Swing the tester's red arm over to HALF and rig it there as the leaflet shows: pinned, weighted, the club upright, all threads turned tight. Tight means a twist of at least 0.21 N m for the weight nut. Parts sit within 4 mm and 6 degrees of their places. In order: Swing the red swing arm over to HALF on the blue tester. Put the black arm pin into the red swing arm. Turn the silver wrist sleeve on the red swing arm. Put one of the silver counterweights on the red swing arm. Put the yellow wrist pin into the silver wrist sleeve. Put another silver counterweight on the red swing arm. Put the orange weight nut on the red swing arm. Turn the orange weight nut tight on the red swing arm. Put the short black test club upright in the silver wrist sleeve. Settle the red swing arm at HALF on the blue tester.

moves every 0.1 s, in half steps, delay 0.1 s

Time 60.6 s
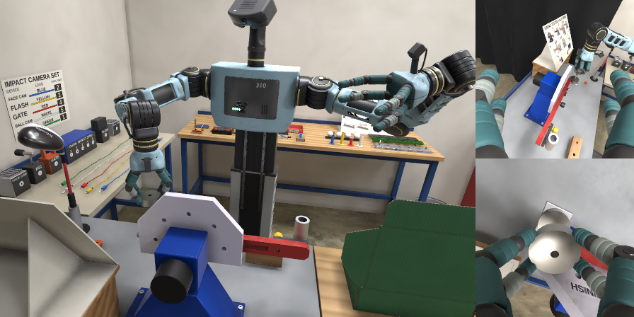C523 R447605427500600500596500529035t519474630i519526630m481527631r481473631e418563498 L565534405406530482475481595112t518566631i519434631m481434631r481566631e627558480

hold
hold
Ri501482495m501479494r501520494
hold
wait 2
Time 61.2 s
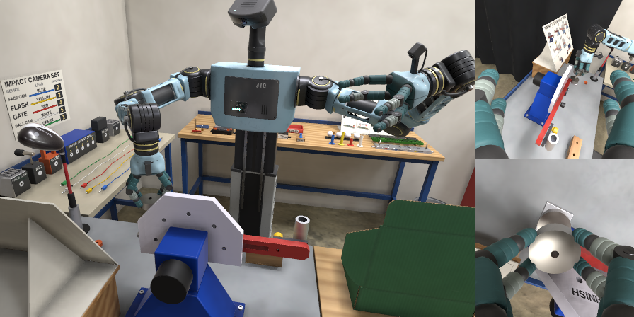C523 R447607427500600500596500530035t519474630i519526631m481527631r481473631e418564498 L565534405406530482475481595112t518566631i519434631m481434631r481566631e627558480

hold
R499498506t499511497i501482494m501480493r501520494
hold
Ri501482494m501479493r501519494
Ri501482495m501479494r501520494
Ri501482494m501479493r501521493
Ri501481494m501478493r501521493
Ri501481494m501478493r501521493
R497498503i501481494m501478493r501521493
R497502503i501481494m501479493r501521493
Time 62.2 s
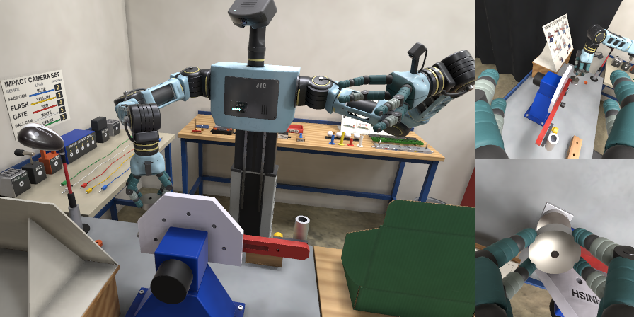C523 R447607427500600500596500530035t519474630i519526630m481527631r481473631e418564498 L565534405406530482475481595112t518566631i519434631m481434631r481566631e627558480

R498508502i501482494m501479493r501521493
R498514502i501482494m501479493r501521493
R498516502i501481494m501478493r501521493
R497514503i501481494m501478493r501521493
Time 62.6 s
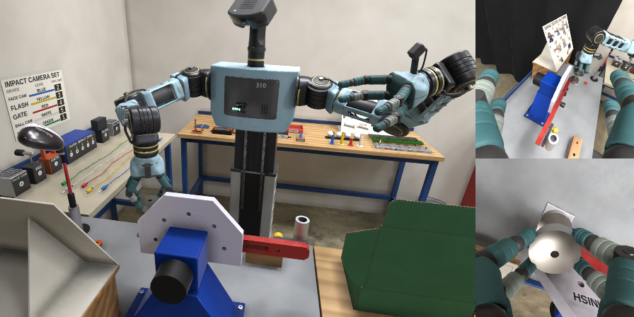C523 R447609427500600500596500530035t519474630i519526630m481527631r481473631e418565498 L565534405406530482475481595112t518566631i519434631m481434631r481566631e627558480

R497510503i501481494m501478493r501521493e500496498
R497508503i501481494m501479493r501521493
R497506503i501481494m501479493r501521493
Ri501481494m501479493r501521493
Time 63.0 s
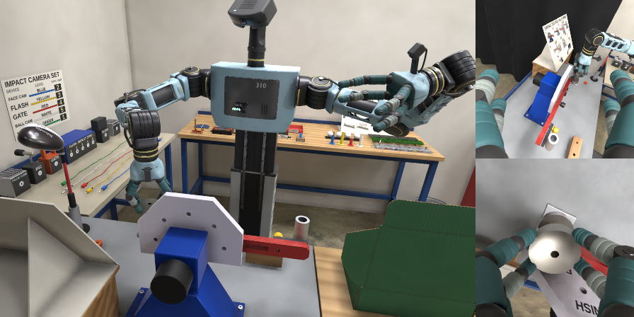C523 R446611427500600500596500530035t519474630i519526630m481527631r481473631e417564499 L565534405406530482475481595112t518566631i519434631m481434631r481566631e627558480

R497502503i501481494m501478493r501521493
Ri501481494m501479493r501520493
Ri501481494m501479493r501520493
Ri501481494m501479493r501520493
Ri502481494m501479493r502520494
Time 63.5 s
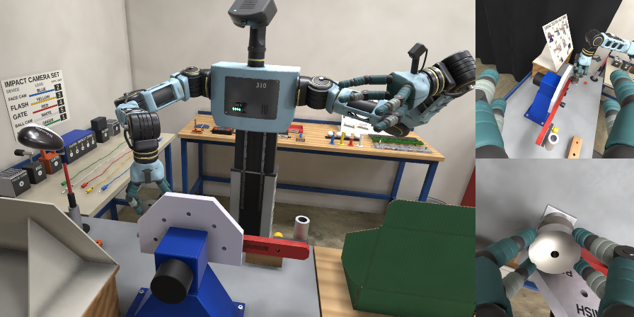C523 R446612427500600500596500530035t519474630i519526630m481527631r481473631e417565499 L565534405406530482475481595112t518566631i519434631m481434631r481566631e627558480

Ri502481494m502479493r502520494
R499498504i502481494m502479493r502521494
R499504504i502481494m502479493r502521494
R499512504i502481494m502478493r502521494
R499522504i502481494m502478493r502521494
R499530504i502481494m502478493r502521494
R499532504i502481494m502478493r502521494
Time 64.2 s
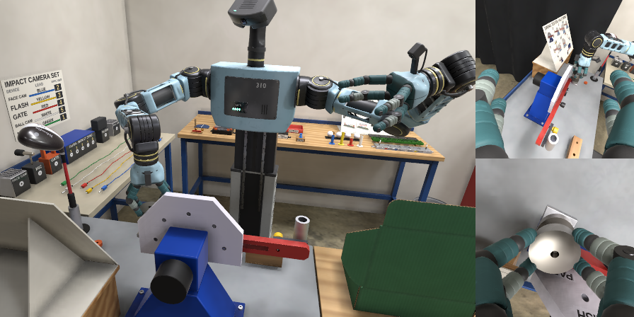C523 R446615427500600500596500530035t519474630i519526630m481527631r481473631e417566499 L565534405406530482475481595112t518566631i519434631m481434631r481566631e627558480

R499532504i502481494m502479493r502521493
R500530502t499512497i502481494m502478493r502522493
R500512502t499513497i502481494m502477493r502522493
R499502504i502480494m502477493r502522493
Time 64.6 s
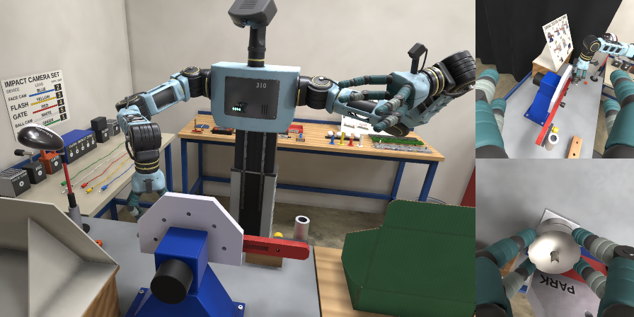C523 R446620427500600500596500530035t519474630i519525630m481527630r481473631e418568499 L565534405406530482475481595112t518566631i519434631m481434631r481566631e627558479

Ri502481494m502478493r502522493
Ri502481494m502478493r502522493
Rt499512497i502481494m502478493r502521493
Ri502482494m502479493r502521493
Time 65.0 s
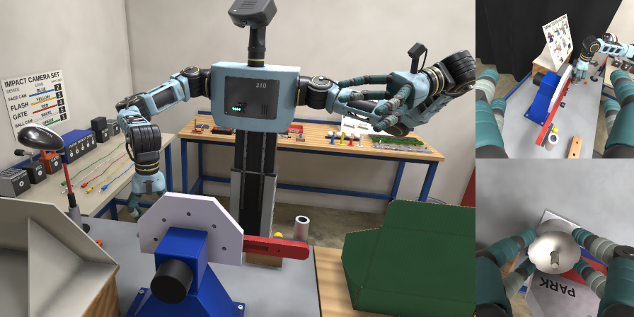C523 R446620427500600500596500530036t519474630i519526631m481528631r481472631e418568499 L565534405406530482475481595112t518566631i519434631m481434631r481566631e627558480

Ri502482495m502479494r502521494
R500500502t500506499i501491498m501489498r501511498
Rt501500500i500499500m500499500r500499500
R498500502t500498500i500502500m500502500r500498500
Rt500496500i500504500m500504500r500496500
Rt499490500i500511500m500510500r500491500
Rt499490500i500512500m500510500r500490500
Rt499493500i500509500m500507500r500494500
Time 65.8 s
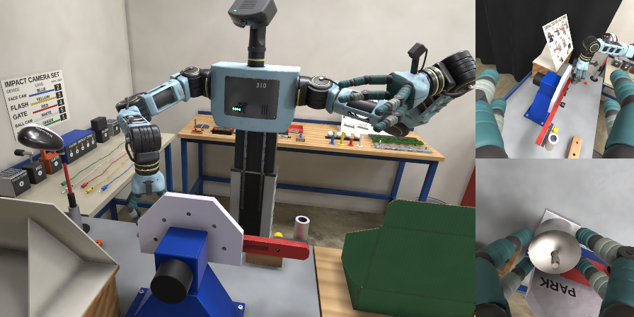C523 R446620427500600500596500530053t519465631i519534631m481535631r481465631e418568499 L565534405406530482475481595112t518566631i519434631m481434631r481566631e627558479

Ri500504500m500502500
hold
hold
R500492502
R502480502
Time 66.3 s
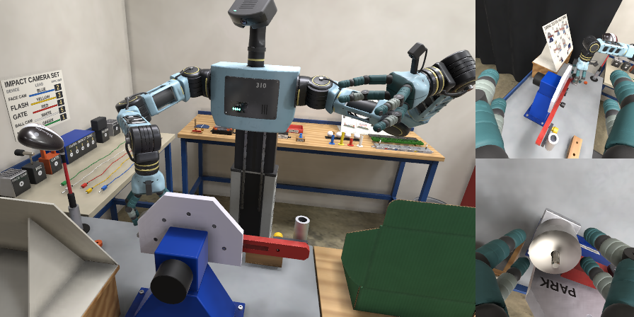C523 R446620427500600500596500530059t518463631i519538631m481538631r481462631e418568499 L565534405406530482475481595112t518566631i519434631m481434631r481566631e627558480

R502458502
R500434502
R494418507500502500500t500505500i500495500m500495500r500505500
R485410519500504500500
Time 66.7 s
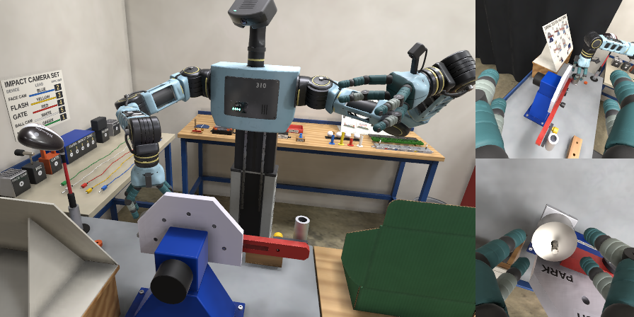C523 R446611427500600499596500529058t518463631i519538631m481537631r481463631e417565499 L565534405406530482475481595112t518566631i519434631m481434631r481566631e627558480

R470430542498510500500i500495500m500495500r500505500
R449466570497518497500t500504500i500494500m500494500r500506500
R430506591494526499500t500511498i500483497m500483497r500517497
R418534600494530499500t500504500i500494499m500494499r500506499
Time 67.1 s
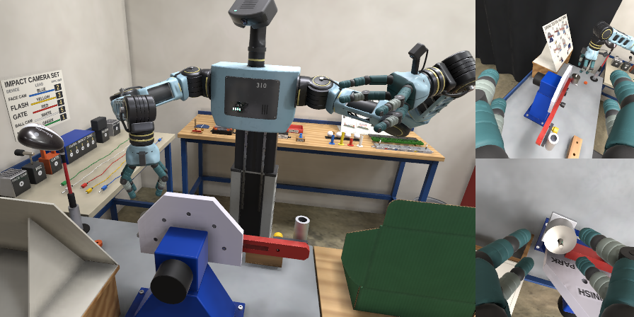C523 R440603436500600497598500521043t518470630i519530631m481529631r481471631e409563507 L566534405406530482475481595112t518566631i519434631m481434631r481566631e627558480

R416556598494532501500t500498500i500502500m500503500r500497500
R420570590496530501500t500494501e441504607
R422582581498530502500e452500602
R424592573500528502500i500503501
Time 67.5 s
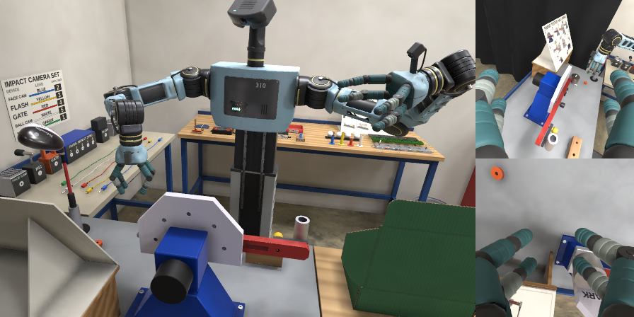C523 R426614450499600493600501504045t518469630i519530630m481531631r481469631e398565525 L565534405406530482475481595112t518566631i519434631m481434631r481566631e627558479

R426598565500526502500
R425604559500524502500
R427606551500522502500
R428610547500520500500
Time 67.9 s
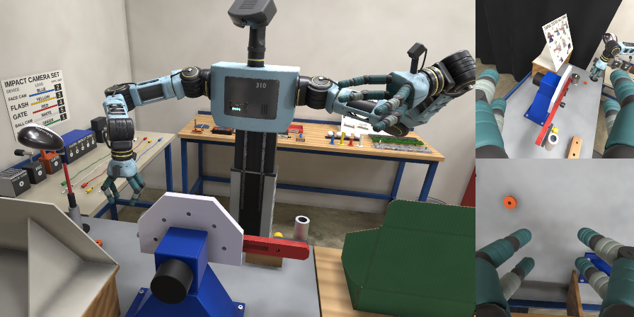C523 R414631460497600493599502489047t518468631i519532631m481532631r481468631e394566537 L565534405406530482475481595112t518566631i519434631m481434631r481566631e627558479

R427610541502516498500
R425612534504512499500
R418608526505506497500
R413604521507502497500
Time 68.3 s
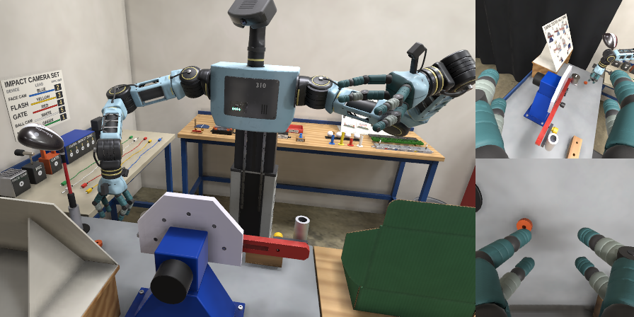C523 R402649466498600496598501481047t518468631i519532631m481532631r481468631e395569540 L565534405406530482475481595112t518566631i519434631m481434631r481566631e627558479

R418588516507498495500
R432570511
R454544506502496498500
R474522504
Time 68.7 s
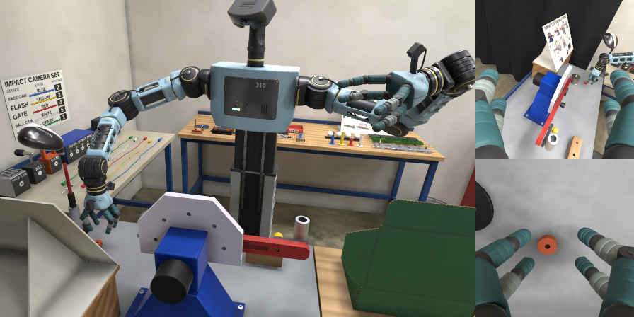C523 R390662468501600499598499482047t518468631i519532631m481532631r481468631e397573538 L565534405406530482475481595112t518566631i519434631m481434631r481566631e627558479

hold
hold
hold
hold
hold
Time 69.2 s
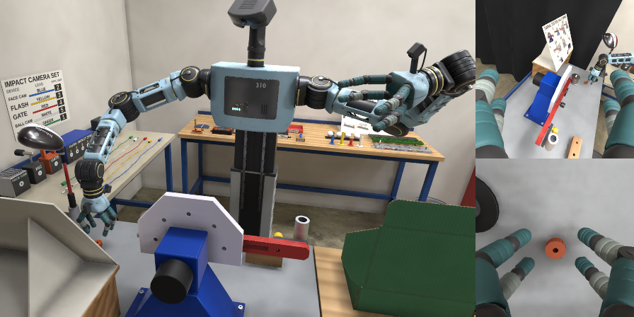C523 R388663468500600499599500483047t518468631i519532631m481532631r481468631e397574537 L565534405406530482475481595112t518566631i519434631m481434631r481566631e627558479

hold
R502500500
R502500498
hold
R502498500
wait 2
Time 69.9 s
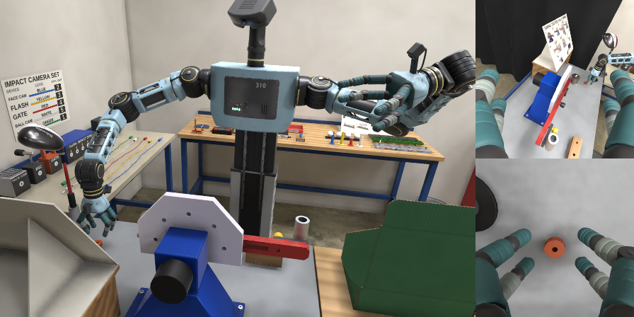C523 R389663468500600499599500483047t518468631i519532631m481532631r481468631e397574537 L565534405406530482475481595112t518566631i519434631m481434631r481566631e627558479

hold
R502508502
R500518500
R502534500
R502546500
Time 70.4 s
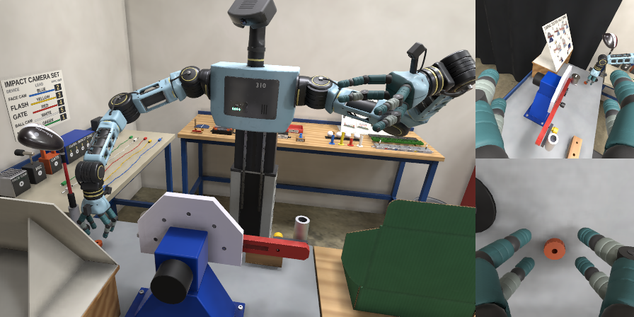C523 R389666468500600499599500483047t518468631i519532631m481532631r481468631e398575536 L565534405406530482475481595112t518566631i519434631m481434631r481566631e627558479

R502544500
R500536500500500500500
R500520500
hold
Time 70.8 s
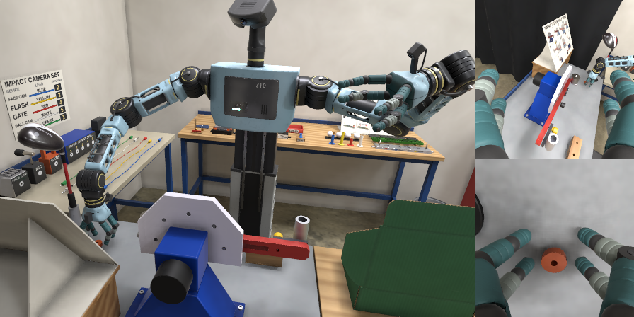C523 R389672467501600500599499483047t518468631i519532631m481532631r481468631e400579533 L565534405406530482475481595112t518566631i519434631m481434631r481566631e627558479

hold
R500500502t500506500i500494500m500494500r500506500
Rt500512500i500488500m500488500r500512500
Ri500488500
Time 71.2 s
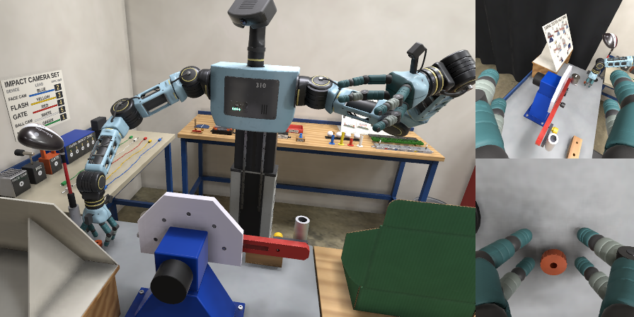C523 R389673467500600499599499483039t518473631i519528631m481528631r481472631e400579533 L565534405406530482475481595112t518566631i519434631m481434631r481566631e627558479

Rt500502500i500495499m500495499r500505499
Rt500511496i500480493m500481494r500519494
Rt500521491i500467483m500467484r500533484
Rt500529486i500460474m500458474r500543474
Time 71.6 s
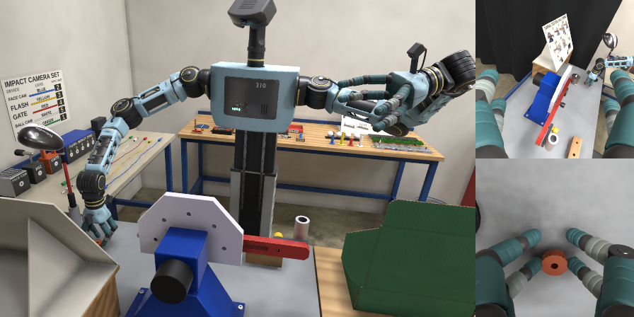C523 R389673467500600499599499483006t518487627i519509626m481520630r481479630e400579533 L565534405406530482475481595112t518566631i519434631m481434631r481566631e627558479

Rt500519490i500473482m500460475r500541475
Rt500509496i500487492m500465481r500535481
Rt500505498i500493497m500471486r500529486
Rt500503499i500497499m500475489r500525489
Rt500501500i500499500m500478491r500522491
Rt500499501i500501501m500481493r500519493
Rt500491505i500516507m500498501r500502501
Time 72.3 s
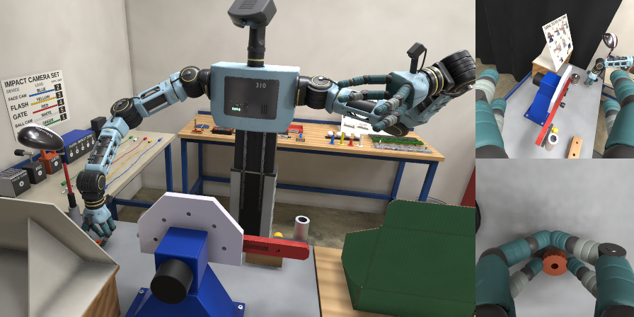C523 R389673467500600499599499483000t518490627i519503624m481521630r481479630e400579533 L565534405406530482475481595112t518566631i519434631m481434631r481566631e627558479

hold
R500490502m500497501r500503501
R500478502m500495500r500505500
R504456501500498502500r500506499
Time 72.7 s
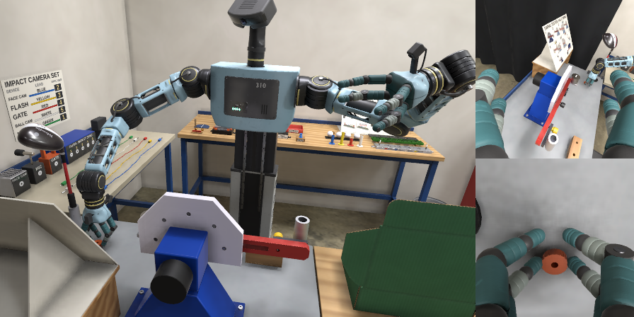C523 R389672467500600499599500483019t518482631i519517631m481522632r481478632e400579534 L565534405406530482475481595112t518566631i519434631m481434631r481566631e627558479

R513430499499490504500m500494499
R528408496497480505500m500493498r500507498
R546394494494466509500
R565384492490454508500m500492498r500508498
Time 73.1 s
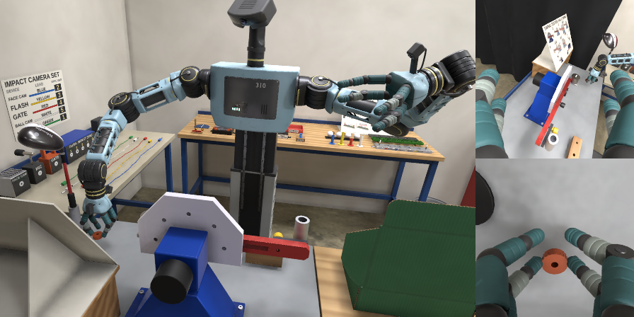C523 R392659466497600497600503492020t518482631i519518631m481522632r481478632e396572538 L565534405406530482475481595112t518566631i519434631m481434631r481566631e627558479

R576380491487444505500
R581380486482438496500m500491497r500509497
R581384479479436483500r500510497
R577388466482436471500m500490497e492466506
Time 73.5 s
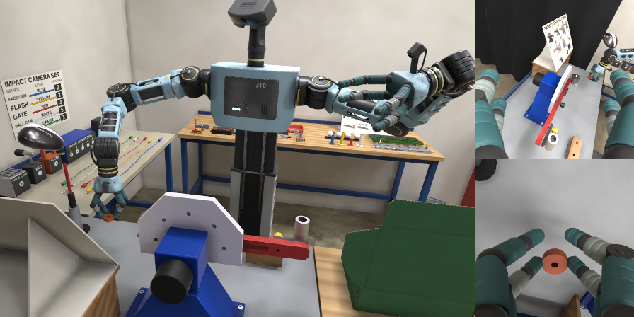C523 R405639463499599487597504525020t518482631i519518631m481521632r481479632e393565544 L565534405406530482475481595112t518566631i519434631m481434631r481566631e627558479

R572392455486440464500m500490497r500510497
R567394439494446464500m500489496r500511496
R568396427503452470500
R570400419509456479500m500488496r500512496
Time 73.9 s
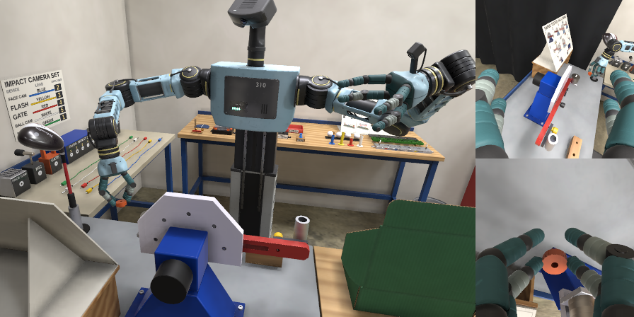C523 R417622454522596486584489554020t518482631i519518631m481521632r481479632e394563538 L565534405406530482475481595112t518566631i519434631m481434631r481566631e627558479

R575404415513458495500r500512496
R581410414512458509500m500487496
R593418417509456525500r500513496
R596434421504454536500
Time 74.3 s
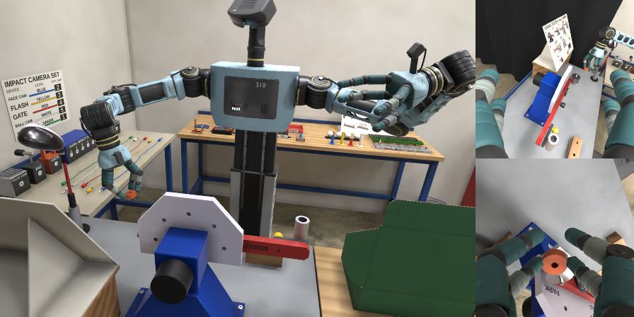C523 R430607440523597499568484571020t518482631i519518631m481521632r481479632e402564516 L565534405406530482475481595112t518566631i519434631m481434631r481566631e627558480

R594454429498454545500m500486495r500514495
R576480446495462540500
R546508468494476527500m500485495r500515495e544486453
R520526486
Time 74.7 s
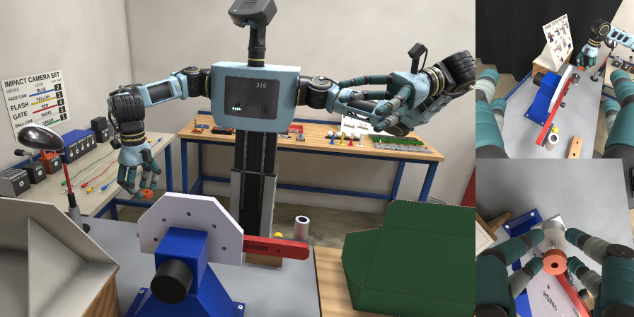C523 R443602430502600502552498585020t518482631i519518631m481521631r481479631e414560501 L566534405406530482475481595112t518566631i519434631m481434631r481566631e627558480

R504532499m500484495
R497526503r500516494
R499518504
R500512502m500483495r500517494
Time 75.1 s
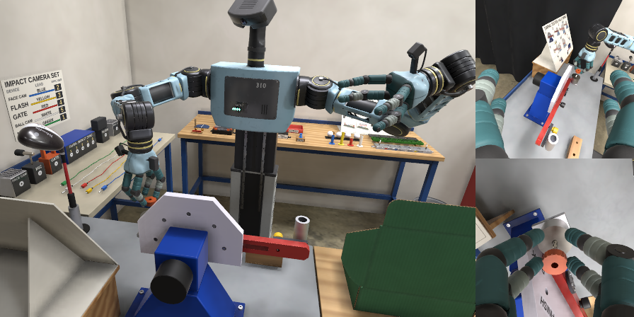C523 R443607429500600500551500586020t518482631i519518631m481521631r481479631e414561500 L565534405406530482475481595112t518566631i519434631m481434631r481566631e627558480

R502506502m500483494
Rm500482494r500517494
R499500504
Rm500481494r500518494
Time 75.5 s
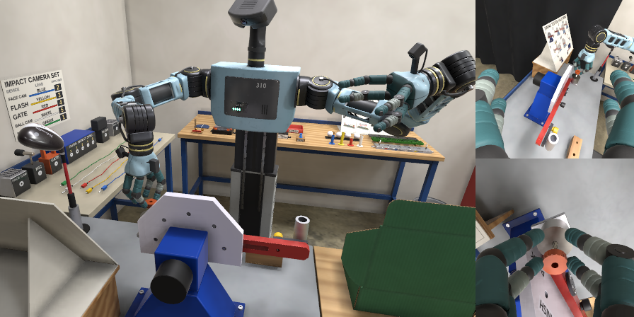C523 R444608429500600500551500586020t518482631i519518631m481521632r481479631e414561500 L565534405406530482475481595112t518566631i519434631m481434631r481566631e627558480

Rm500481493
hold
Rm500480493r500519493
hold
R497498505r500520493
Rm500479492
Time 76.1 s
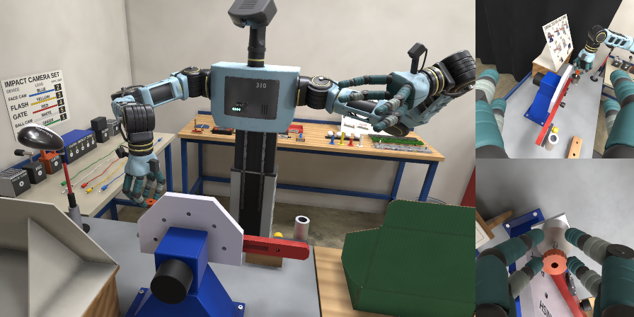C523 R443608429500600500551500586020t518482631i519518631m481521632r481479631e414561500 L565534405406530482475481595112t518566631i519434631m481434631r481566631e627558480

hold
Rr500521493
Rm500478492r500521492
R500500502r500522492
Rm500478491
R500502502m500477491
R499504504r500523491
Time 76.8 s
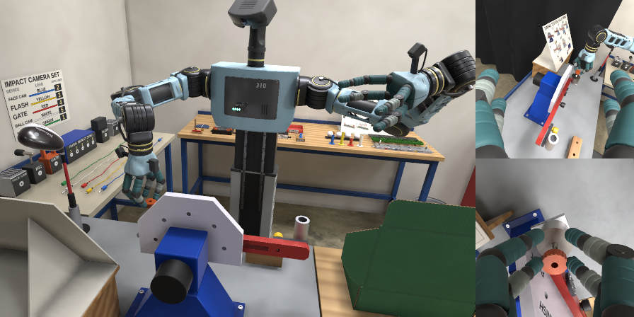C523 R443608429500600500551500586020t518482631i519518631m481520632r481479632e414561501 L565534405406530482475481595112t518566631i519434631m481434631r481566631e627558480

R497510503
R497514503m500476491
R498514502m500476490r500524491
R498512502
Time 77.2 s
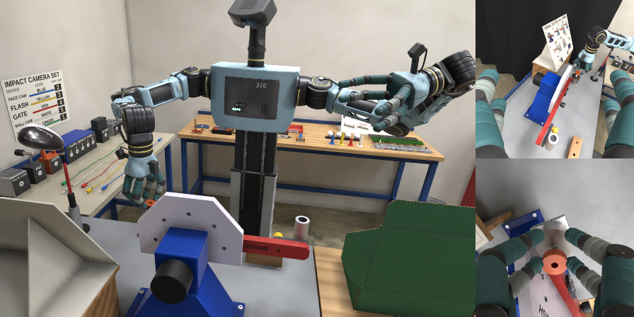C523 R443610429500600500551500586020t518482631i519518631m481520632r481479632e414562501 L565534405406530482475481595112t518566631i519434631m481434631r481566631e627558480

R500510502r500524490
R497512503m500475490r500524490
R498510502r500525490
R498508502m500475489
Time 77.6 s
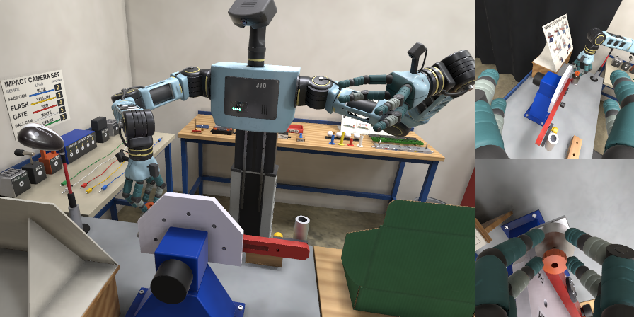C523 R443612429500600500551500586020t518482631i519518631m481520632r481480632e414563501 L565534405406530482475481595112t518566631i519434631m481434631r481566631e627558479

Rm500474489
Rr500526489
hold
hold
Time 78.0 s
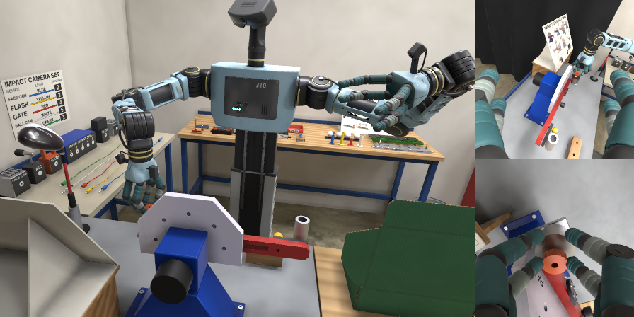C523 R443612429500600500551500586020t518482631i519518631m481520632r481480632e414563501 L565534405406530482475481595112t518566631i519434631m481434631r481566631e627558479

R500500502m500473488
R499502504r500527488
R500506502
R500510502m500472488
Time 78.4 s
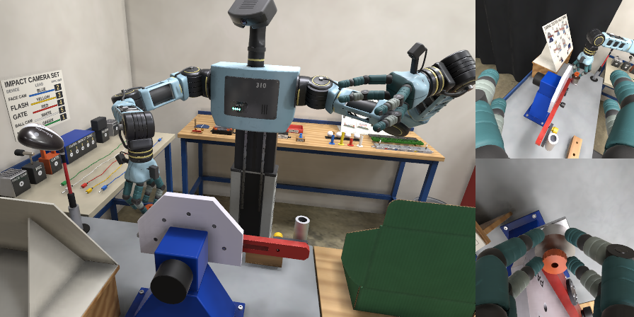C523 R443613429500600500551500586020t518482631i519518631m481520632r481480632e414563501 L565534405406530482475481595112t518566631i519434631m481434631r481566631e627558479

R500510502m500472487
Rr500528488
R500506500
R500506500m500471487r500528487
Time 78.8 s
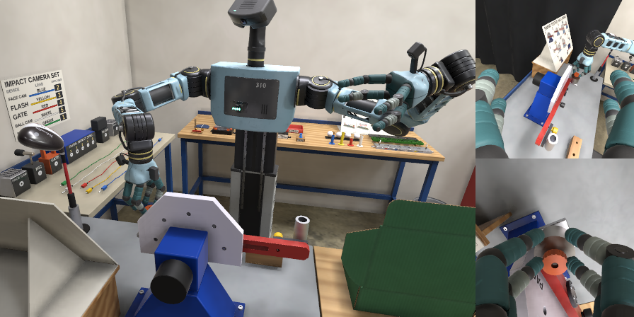C523 R443613429500600500551500586020t518482631i519518631m481520631r481480632e414564501 L565534405406530482475481595112t518566631i519434631m481434631r481566631e627558479

hold
Rm500471486r500529487
Rm500470486
hold
R503506505500520500500t500505500i500496500m500490497r500509497
R506508510500558500500m500497499r500503499
R511508515500592500500i500495500m500498499r500502499
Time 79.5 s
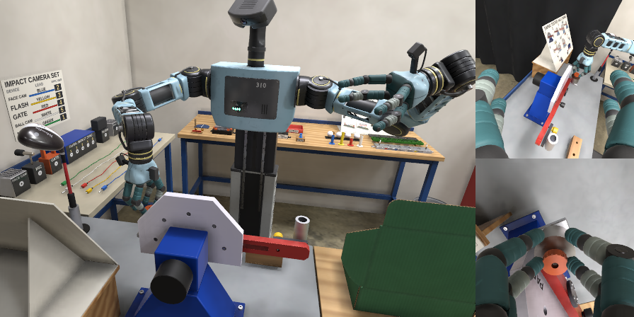C523 R443614430501600500556500583017t518484631i519517631m481521631r481479631e414564501 L565534405406530482475481595112t518566631i519434631m481434631r481566631e627558479

R515508516502614500500t500503499i500496499m500492498r500507498
R517502514500622500500t501511495i500484493m500478492r500522492
R518500512500624500500t501519490i500472484m500465483r500535483e507508495
R519500508500624500500t500521487i500469479m500460477r500540477e510508494
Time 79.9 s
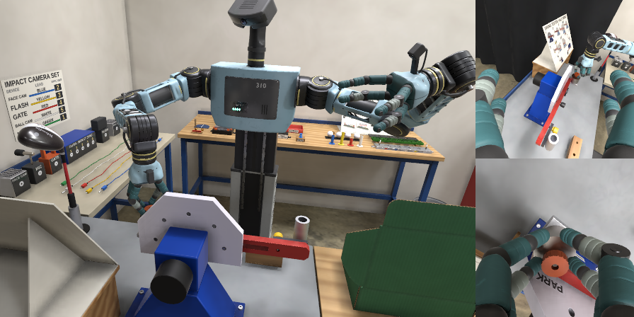C523 R445615431500600499594500535000t519492629i519508628m481521631r481480631e414566502 L565534405406530482475481595112t518566631i519434631m481434631r481566631e627558479

R519500504500622500500t500514491i500478484m500462478r500538478e512506491
R518500500500622500500t500513493i500480487m500463480r500537480e515508489
R517500498500622500500i500480487
R513502497500602498500t500510494i500483489m500466482r500534482
